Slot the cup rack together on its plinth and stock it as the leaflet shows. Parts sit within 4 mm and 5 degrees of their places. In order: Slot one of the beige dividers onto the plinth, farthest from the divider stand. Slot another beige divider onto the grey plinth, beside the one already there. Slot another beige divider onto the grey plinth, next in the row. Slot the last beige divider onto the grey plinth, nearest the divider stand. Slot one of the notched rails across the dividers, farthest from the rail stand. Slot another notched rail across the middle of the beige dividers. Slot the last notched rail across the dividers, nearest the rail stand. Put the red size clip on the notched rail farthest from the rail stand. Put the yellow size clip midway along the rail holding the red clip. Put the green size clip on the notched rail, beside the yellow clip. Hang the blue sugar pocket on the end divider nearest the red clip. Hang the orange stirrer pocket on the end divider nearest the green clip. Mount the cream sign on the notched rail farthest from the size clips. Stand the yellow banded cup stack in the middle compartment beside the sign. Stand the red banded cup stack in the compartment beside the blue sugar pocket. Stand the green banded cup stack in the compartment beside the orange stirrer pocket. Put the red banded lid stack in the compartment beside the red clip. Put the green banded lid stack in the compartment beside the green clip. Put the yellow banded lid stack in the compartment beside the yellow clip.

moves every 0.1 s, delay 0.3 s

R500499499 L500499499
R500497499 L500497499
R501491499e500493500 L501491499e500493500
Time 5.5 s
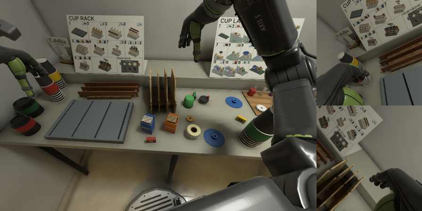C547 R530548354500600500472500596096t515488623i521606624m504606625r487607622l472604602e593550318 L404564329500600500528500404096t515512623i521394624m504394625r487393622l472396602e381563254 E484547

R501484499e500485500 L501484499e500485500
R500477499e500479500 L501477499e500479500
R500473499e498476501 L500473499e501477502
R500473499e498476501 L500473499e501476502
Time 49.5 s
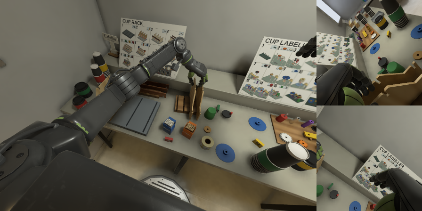C552 R599546315500600500534500594096t515488623i521606624m504606625r487607622l472604602e628548249 L554612369515599507407512535021t515471624i521435626m504436625r487435622l473433609e473576325 E520552

L498510497t500503501i499500500m501500500
L498511498t500503501i500499500m501500500
L498510499t499505502i501497501m500500501
L498508499
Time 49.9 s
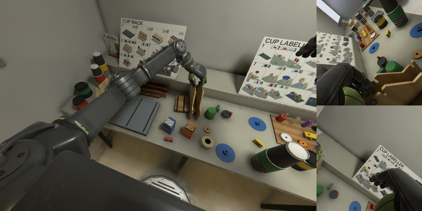C552 R599546315500600500534500594096t515488623i521606624m504606625r487607622l472604602e628548249 L554614369515599507407512535009t515464623i521441625m504439625r488438622l473437609e473577325 E520552

L498505499
L499502499
L499500499
Li500501500
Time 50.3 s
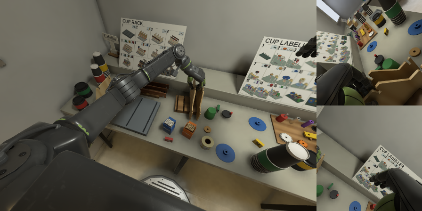C552 R599546315500600500534500594096t515488623i521606624m504606625r487607622l472604602e628548249 L553620369515599507407512535013t515467625i521439625m504439626r488438622l473437609e473579324 E520552

hold
hold
hold
L497498499
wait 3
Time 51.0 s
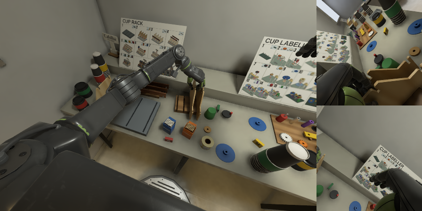C552 R599546315500600500534500594096t515488623i521606624m504606625r487607622l472604602e628548249 L553620369515599507407512535013t515467625i521440626m504440626r488438622l473437609e473580324 E520552

Lt500494500i500505500m500506500r500505500l500504500
hold
Lt500494500i500506500m500506500r500506500l500505500
Lt500498499i500502499m500501499r500508500l500507500
Lt502484494i499509497m500504498l500507500
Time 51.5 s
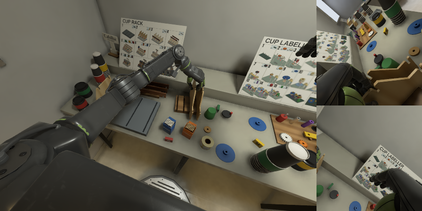C552 R599546315500600500534500594096t515488623i521606624m504606625r487607622l472604602e628548249 L553620369515599507407512535011t515466625i521441626m504441626r488439622l473438609e473580324 E520552

Lt504470486i498516493m501507496
Lt506461478i498522489m501510494
L498498499t505463479r501507497
Li499523489m500511495r501508496l500501500
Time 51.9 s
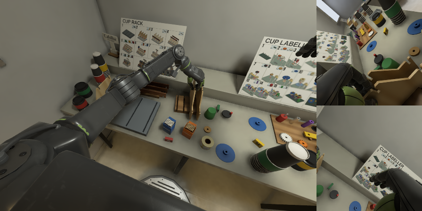C552 R599546315500600500534500594096t515488623i521606624m504606625r487607622l472604602e628548249 L553620369515599507407512535004t515463625i522444626m504446625r488447622l472444609e473580324 E520552

Lt504465480
hold
hold
L499495499
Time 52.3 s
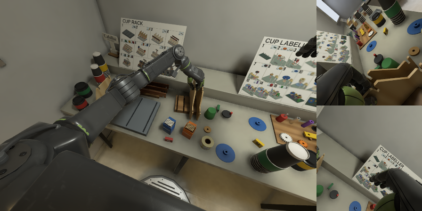C552 R599546315500600500534500594096t515488623i521606624m504606625r487607622l472604602e628548249 L553620369515599507407512535000t516460624i521444626m504446625r488449622l473448609e473580324 E520552

L498491499
L498486499500500499500
L498482499
L499478499
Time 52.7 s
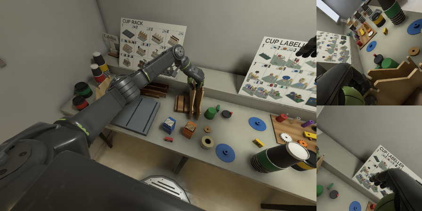C552 R599546315500600500534500594096t515488623i521606624m504606625r487607622l472604602e628548249 L553620369515599507407512535000t516460624i521444626m502447625r487450622l472449609e473580324 E520552

L499478499
L498478499t503465480i498524488r501504498
L497479499
L492480501500501500500
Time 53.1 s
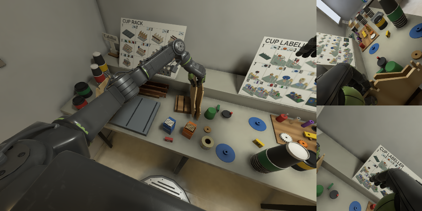C552 R599546315500600500534500594096t515488623i521606624m504606625r487607622l472604602e628548249 L553613369516598507407513536000t516460624i521444626m502448625r488451621l472449609e472577325 E520552

L487483502e494489504
L478489503499502500500
L470494505500504500500t502465480m502510494
L462499506500505500500
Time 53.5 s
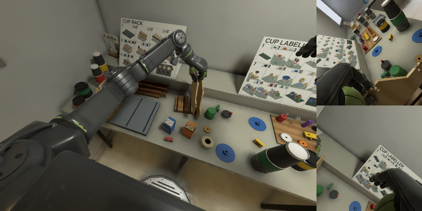C552 R599546315500600500534500594096t515488623i521606624m504606625r487607622l472604602e628548249 L552605369516599507407512536000t516460624i522444626m502448625r488451621l472449609e471574326 E520552

L457500506500505500500
L454501506500506500500
L453500507500506500500
L453501506500505500500t501465480
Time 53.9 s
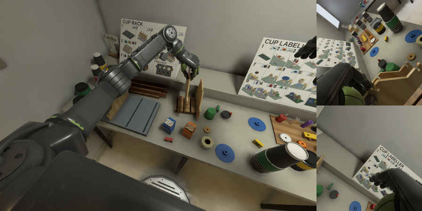C552 R599547315500600500534500594096t515488623i521606624m504606625r487607622l472604602e628548249 L540603371516599506409512540000t516460624i522444626m502448625r488451621l472449609e463574327 E520552

R499499499 L453501503499505500500
L453501498500504501500e469502498
L454501491500503501500
L455502484
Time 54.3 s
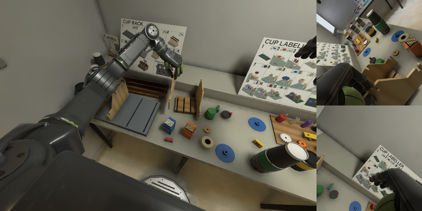C552 R599547315500600500534500594096t515488623i521606624m504606625r487607622l472604602e629548248 L521604374517598505413512548000t516460624i522444626m502448625r488451621l472449609e452575328 E520552

L456501479
L457502478t500465481
L459502478
L461502479
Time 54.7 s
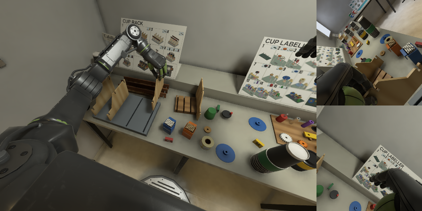C552 R599546315500600500534500594096t515488623i521606624m504606625r487607622l472604602e629548249 L501604371516599504415512552000t516460624i522444626m502448625r488451621l472449609e436578325 E520552

L463503480e464500481
L467502483
L473502485
L481506489
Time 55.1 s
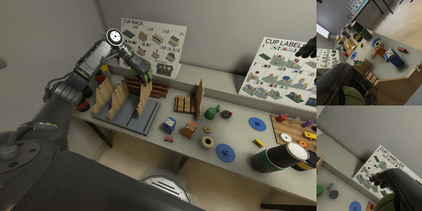C552 R599546315500600500534500594096t515488623i521606624m504606625r487607622l472604602e629548249 L486605363516599505415512551000t516460624i522444626m502448625r488450621l472449609e419582317 E520552

L489512493
L495515497
L498515498
L499511498
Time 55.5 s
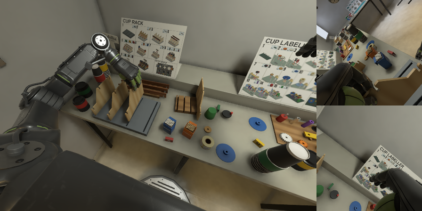C552 R599546315500600500534500594096t515488623i521606624m504606625r487607622l472604602e629548249 L472607356516599504415512551000t516460624i522444626m502448625r488450621l472449609e408580310 E520552

L499507498t499465481i498525488m502511494
L500503499
hold
hold
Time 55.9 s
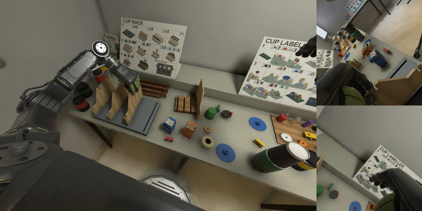C552 R599546315500600500534500594096t515488623i521606624m504606625r487607622l472604602e629548249 L470613356516599504415512551000t516460624i522444626m502448625r488450621l472449609e406582308 E520552

L500498499
hold
Li499525487m504512493
L501498499
Lt499465481m502510494
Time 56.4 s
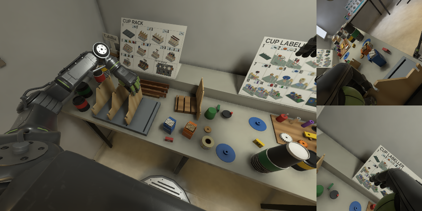C552 R599546315500600500534500594096t515488623i521606624m504606625r487607622l472604602e629548249 L470615356516599504415512551000t515460624i520444626m501448624r488451621l472449609e406583307 E520552

L501499499i498523488m496507496
hold
Lt500464480i498522489m498509496
Lm501510495
